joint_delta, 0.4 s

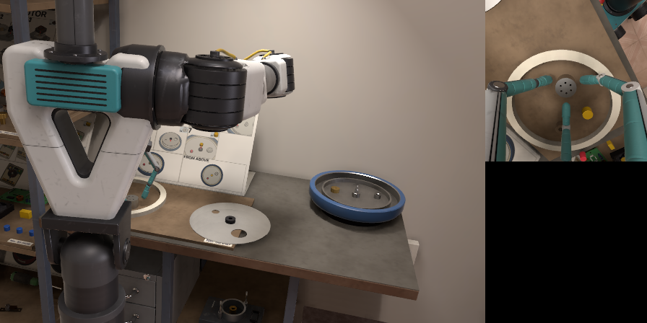R joints 87 22 -101 102 -97 79 156, 419 26 42, 0 0 -100, -25 97 0, 54, tips 0 -33 200, 29 17 199, -29 17 199. Torso joints 377. Base. Camera -708 -255 633, 92 -1 -38, 2 -100 8

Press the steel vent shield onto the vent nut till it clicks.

R489499494495489492499501t500500500i500500500m499500500 B500500500
